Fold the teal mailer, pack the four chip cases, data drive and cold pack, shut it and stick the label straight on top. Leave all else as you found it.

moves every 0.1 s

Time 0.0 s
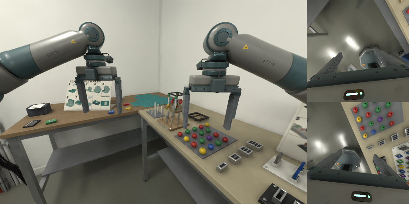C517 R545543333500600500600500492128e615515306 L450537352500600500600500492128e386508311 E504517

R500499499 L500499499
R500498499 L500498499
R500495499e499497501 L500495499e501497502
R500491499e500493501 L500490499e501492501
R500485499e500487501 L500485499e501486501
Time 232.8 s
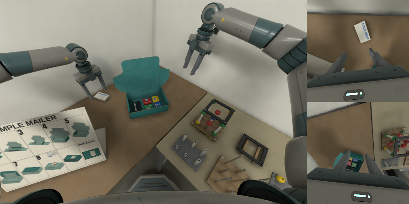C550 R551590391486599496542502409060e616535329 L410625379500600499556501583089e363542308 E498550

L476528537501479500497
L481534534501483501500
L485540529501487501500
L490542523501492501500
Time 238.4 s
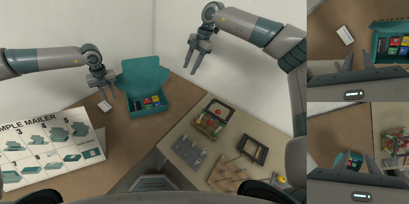C550 R551589391486599496542502409060e616535329 L439617361499600500593501537029e368538313 E498550

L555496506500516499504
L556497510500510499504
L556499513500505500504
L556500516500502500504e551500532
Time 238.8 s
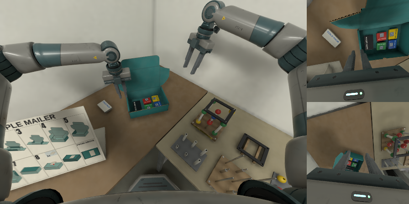C550 R551589391486599496542502409060e616535329 L458616365500600500597501526017e382538323 E498550

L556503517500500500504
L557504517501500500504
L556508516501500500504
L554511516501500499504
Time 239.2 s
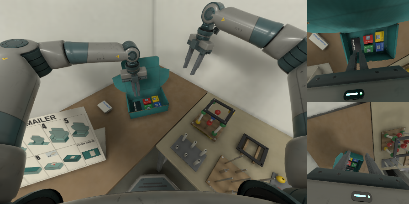C550 R551590391486599496542502409060e616535329 L477619371499600499597501525005e400539333 E498550

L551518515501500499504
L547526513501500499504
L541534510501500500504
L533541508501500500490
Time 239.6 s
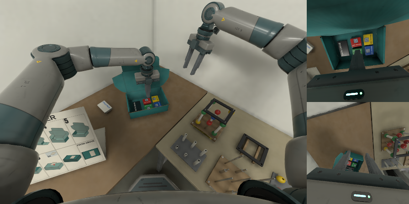C550 R551590391486599496542502409060e616535329 L493629375499600499597501525000e416545338 E498550

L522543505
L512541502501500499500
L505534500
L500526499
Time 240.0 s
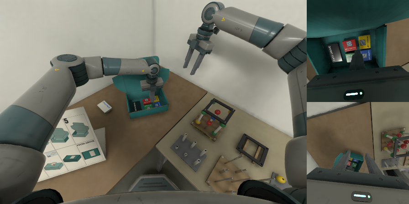C550 R551590391486599496542502409060e616535329 L498642376499600499597501525000e423554339 E498550

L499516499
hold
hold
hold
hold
